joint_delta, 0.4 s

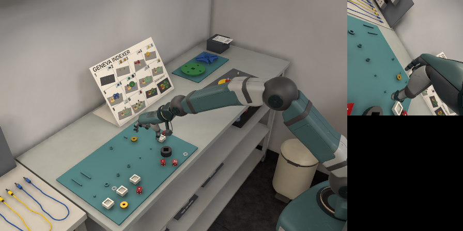R joints -28 41 80 11 -13, 695 345 109, 24 -2 -97, 77 61 17, 51, tips 15 2 125, 15 92 126, 6 43 74. Torso joints 592. Base. Camera -220 799 960, 68 -43 -60, -54 -84 -1

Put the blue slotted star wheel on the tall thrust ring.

R500502497501500499t500500500i500500500m500500499 B410507412
